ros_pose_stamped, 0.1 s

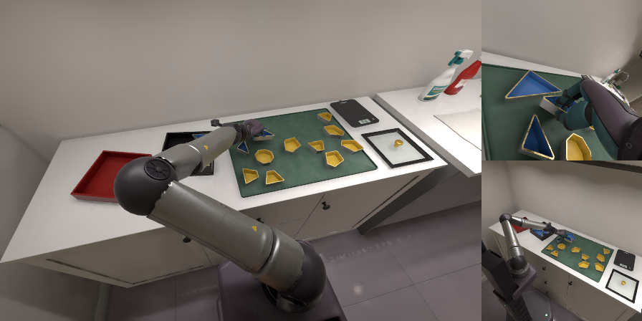R 606 -58 67, 23 -25 -94, 63 -70 34, 0, tips 15 40 123, 24 52 125, 6 52 125, -10 40 59, -21 39 54. Base. Camera 17 137 652, 62 -15 -77, -23 -97 0
pose: {position: {x: 0.6059, y: -0.0581, z: 0.0665}, orientation: {x: 0.919, y: 0.353, z: 0.063, w: 0.163}}
gripper: {position: 0.0000}
thumb: {thumb_x: 0.0150, thumb_y: 0.0396, thumb_z: 0.1231}
index: {index_x: 0.0241, index_y: 0.0523, index_z: 0.1248}
middle: {middle_x: 0.0062, middle_y: 0.0524, middle_z: 0.1250}
ring: {ring_x: -0.0098, ring_y: 0.0400, ring_z: 0.0595}
little: {little_x: -0.0211, little_y: 0.0393, little_z: 0.0536}
base: {forward: 0.0000, left: 0.0000, turn_left: 0.000}

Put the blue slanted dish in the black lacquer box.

pose: {position: {x: 0.6190, y: 0.0034, z: 0.0990}, orientation: {x: 0.923, y: 0.341, z: 0.061, w: 0.170}}
gripper: {position: 0.0001}
thumb: {thumb_x: 0.0170, thumb_y: 0.0583, thumb_z: 0.1151}
index: {index_x: 0.0215, index_y: 0.0431, index_z: 0.1209}
middle: {middle_x: 0.0053, middle_y: 0.0423, middle_z: 0.1198}
ring: {ring_x: -0.0099, ring_y: 0.0410, ring_z: 0.0575}
little: {little_x: -0.0210, little_y: 0.0402, little_z: 0.0523}
base: {forward: 0.0000, left: -0.0002, turn_left: 0.000}
